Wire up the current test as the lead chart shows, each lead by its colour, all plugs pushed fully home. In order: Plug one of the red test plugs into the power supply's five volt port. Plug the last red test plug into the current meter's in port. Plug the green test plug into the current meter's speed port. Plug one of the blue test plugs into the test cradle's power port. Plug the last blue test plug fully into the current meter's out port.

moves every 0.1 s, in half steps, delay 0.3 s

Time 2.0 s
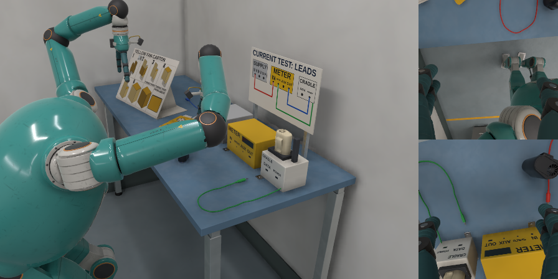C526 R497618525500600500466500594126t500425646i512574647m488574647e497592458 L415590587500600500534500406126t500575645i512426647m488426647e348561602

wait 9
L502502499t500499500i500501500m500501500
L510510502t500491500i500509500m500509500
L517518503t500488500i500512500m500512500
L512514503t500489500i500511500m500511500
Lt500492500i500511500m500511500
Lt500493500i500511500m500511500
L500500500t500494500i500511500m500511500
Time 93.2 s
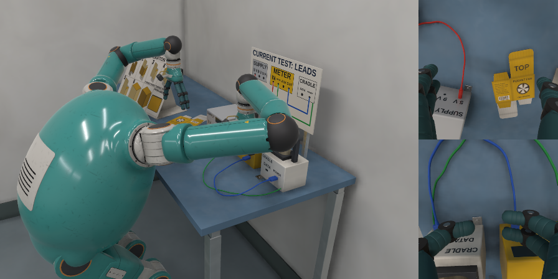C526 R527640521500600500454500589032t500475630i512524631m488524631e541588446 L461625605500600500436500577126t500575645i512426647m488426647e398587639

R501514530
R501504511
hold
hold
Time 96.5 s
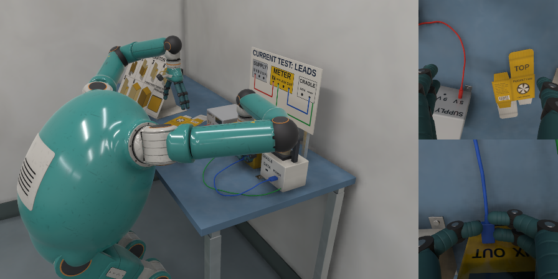C526 R529657536500600500453500588008t500485629i512508631m488513630e545597462 L461625605500600500436500577126t500575645i512426647m488426647e397586639

R507500506
R510500507
R512500508
R514500507
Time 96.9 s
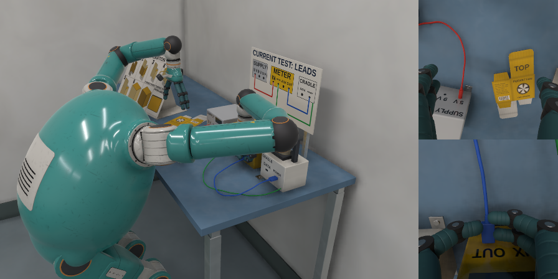C526 R529657536500600500453500588008t500485629i512508631m488513630e545597463 L461625605500600500436500577126t500575645i512426647m488426647e397586639

hold
R512500508
R507500506
R503500501
R501500502
hold
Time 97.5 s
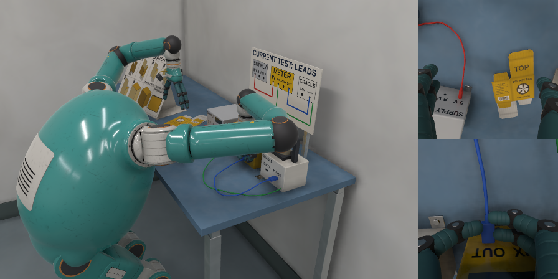C526 R530657536499600500453500588008t500485629i512508631m488513630e545597463 L460625605500600500436500577126t500575645i512426647m488426647e397586639

hold
R500498500498500501500
R498496501499500503500
R498496501499500503500
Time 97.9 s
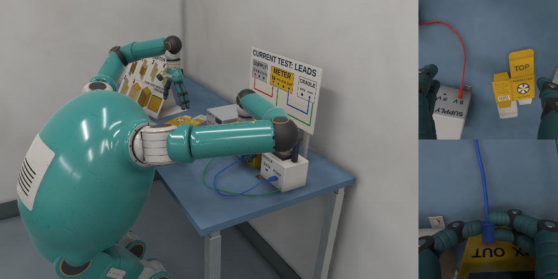C526 R529657536500600500453500588008t500485629i512508631m488513630e545597463 L461625605500600500436500577126t500575645i512426647m488426647e397586639

R500496500499500503500t500521486m500482490
R503496501
R506498504
R510498507
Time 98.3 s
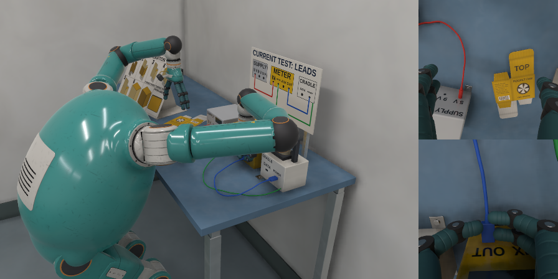C526 R529656536498600499453500588008t500485629i512508631m488513631e545597463 L461625605500600500436500577126t500575645i512426647m488426647e397587639

R512498508
hold
hold
R506500504
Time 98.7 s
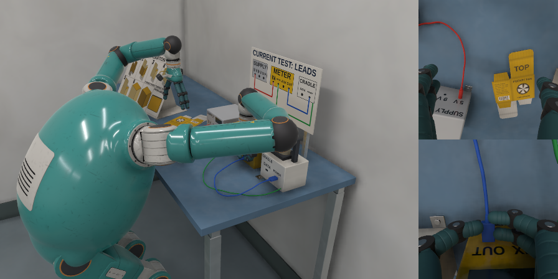C526 R529656536497600498453500588008t500486630i512508632m488513631e545597463 L460625605500600500436500577126t500575645i512426647m488426647e397586639

R503500501
R501500502
hold
hold
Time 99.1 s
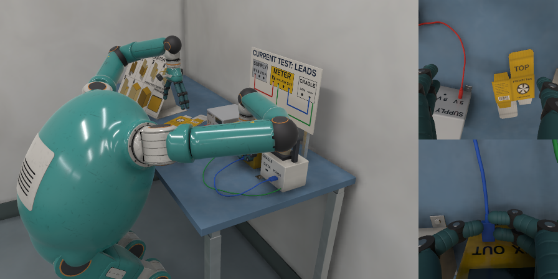C526 R530656536498600499453500588008t500486630i512508632m488513631e545597463 L460625605500600500436500577126t500575645i512426647m488426647e397586639

R500500500
R497500499
R495500498
R492500497
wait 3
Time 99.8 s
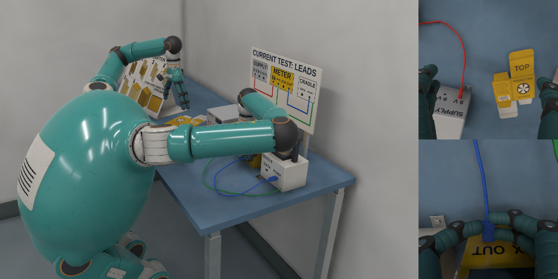C526 R529656536498600499453500588008t500486630i512508632m488513631e545597463 L461625605500600500436500577126t500575645i512426647m488426647e397586639

R500500500
R503500503
R509500505
R511500506
R511500506
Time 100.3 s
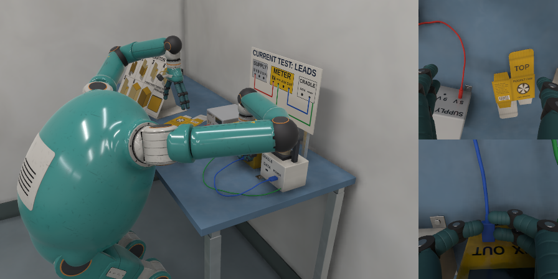C526 R529656536498600499453500588008t500486630i512508632m488513631e545597463 L461625605500600500436500577126t500575645i512426647m488426647e397586639

hold
R506500504
R501500502
hold
R501500502
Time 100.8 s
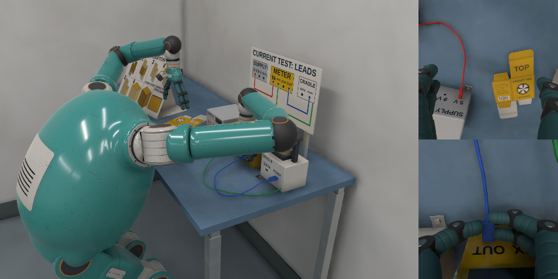C526 R530656536497600499453500588008t500486630i512508632m488513631e545598463 L460625605500600500436500577126t500575645i512426647m488426647e397586639

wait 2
Rt500518487i500484489m500484490
Rt500508494i500497495m500494495
Rt500494498i500511498m500507498
Rt500489501i500514499m500511499
Rt500487502i500517500m500512500
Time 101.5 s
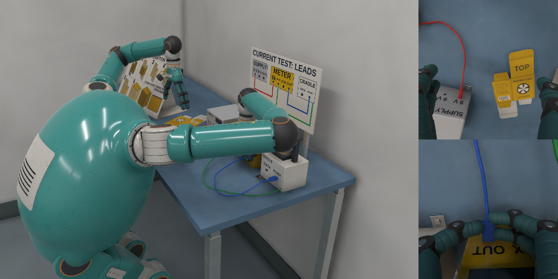C526 R530656536498600499453500588008t500486630i512508632m488513631e545598463 L461625605500600500436500577126t500575645i512426647m488426647e397586639

Rt500491502i500510501m500508501
Rt500497500m500503500
hold
Rt500501499m500499500
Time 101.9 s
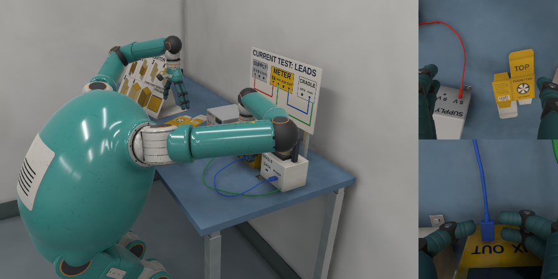C526 R530656536498600499453500588031t500475630i512522630m488524630e545598463 L461625605500600500436500577126t500575645i512426647m488426647e397586639

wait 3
R499490498
R497472497
R483456492
R463448482501500497500e494470487
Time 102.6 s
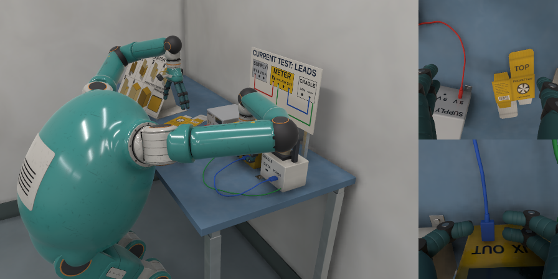C526 R530656536498600499453500588033t500474629i512525631m488524630e545598463 L461625605500600500436500577126t500575645i512426647m488426647e397586639

R449444471e492464482
R447436465501500497500e490462478 Le499496498
R455436465e489466481
R466444469e491472480
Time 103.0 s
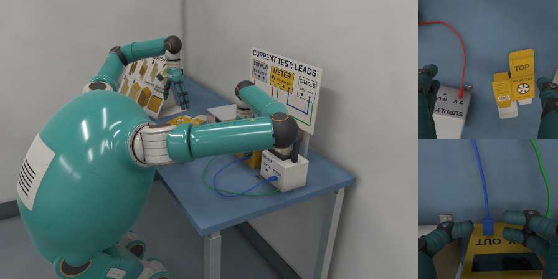C526 R526648534499600499453500588033t500474629i512525631m488524630e545593462 L461625605500600500436500577126t500575645i512426647m488426647e397587639

R480462481
R491482491
hold
hold
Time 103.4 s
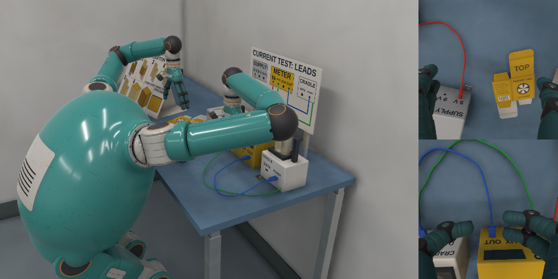C526 R516635526500600500453500588033t500474629i512525631m488524630e542586457 L461625605500600500436500577126t500575645i512426647m488426647e397586639

hold
hold
hold
hold
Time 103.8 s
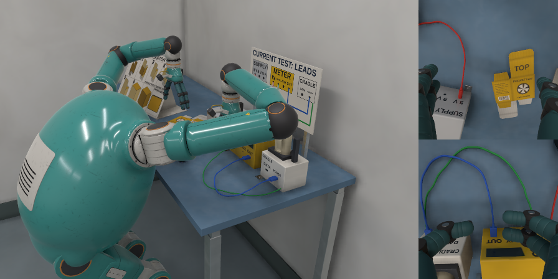C526 R515632525500600500453500588033t500474629i512525631m488524630e542585457 L461625605500600500436500577126t500575645i512426647m488426647e397586639

hold
hold
hold
hold
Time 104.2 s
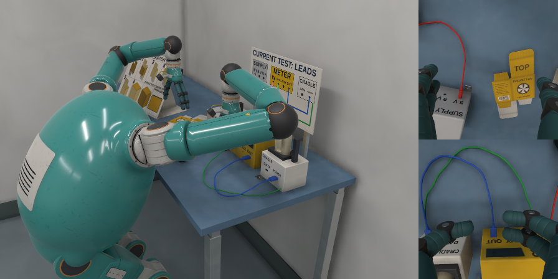C526 R515632525500600500453500588033t500474629i512525631m488524630e542585457 L461625605500600500436500577126t500575645i512426647m488426647e397586639

hold
hold
hold
hold
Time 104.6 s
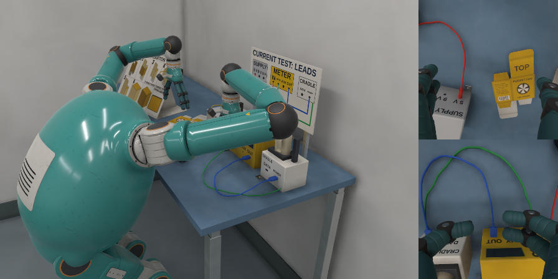C526 R515632525500600500453500588033t500474629i512525631m488524630e542585457 L461625605500600500436500577126t500575645i512426647m488426647e397586639

done
